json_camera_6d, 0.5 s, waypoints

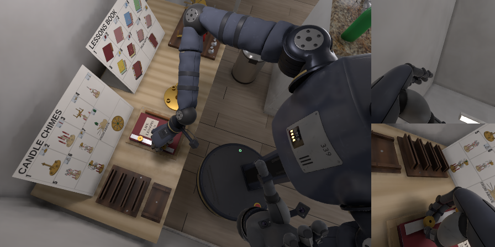R -94 96 866, -5 36 93, -89 40 -21, 14, tips 14 32 124, 24 61 125, 6 60 124, -10 41 57, -22 41 52. L 128 93 270, -26 -87 -43, -15 -40 90, 96, tips 15 12 123, 21 -106 124, 4 -106 125, -13 -107 122, -28 -104 102. Camera 898, 6 -37 -93
{"right": {"position": [-0.094, 0.096, 0.866], "rotation": [0.451, 0.839, -0.304, -0.891, 0.403, -0.208], "gripper": 0.014, "thumb": [0.014, 0.032, 0.124], "index": [0.024, 0.061, 0.125], "middle": [0.006, 0.060, 0.124], "ring": [-0.010, 0.041, 0.057], "little": [-0.022, 0.041, 0.052]}, "left": {"position": [0.128, 0.093, 0.270], "rotation": [0.954, -0.300, 0.026, -0.150, -0.399, 0.905], "gripper": 0.096, "thumb": [0.015, 0.012, 0.123], "index": [0.021, -0.106, 0.124], "middle": [0.004, -0.106, 0.125], "ring": [-0.013, -0.107, 0.122], "little": [-0.028, -0.104, 0.102]}}

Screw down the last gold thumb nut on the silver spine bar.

{"right": {"position": [-0.095, 0.097, 0.866], "rotation": [-0.593, 0.736, -0.327, -0.803, -0.570, 0.174], "gripper": 0.000, "thumb": [0.017, 0.050, 0.118], "index": [0.023, 0.054, 0.123], "middle": [0.006, 0.055, 0.122], "ring": [-0.011, 0.044, 0.055], "little": [-0.021, 0.041, 0.052]}, "left": {"position": [0.128, 0.094, 0.270], "rotation": [0.954, -0.300, 0.026, -0.150, -0.400, 0.904], "gripper": 0.096, "thumb": [0.015, 0.012, 0.123], "index": [0.021, -0.106, 0.124], "middle": [0.004, -0.106, 0.125], "ring": [-0.013, -0.107, 0.122], "little": [-0.028, -0.104, 0.102]}}
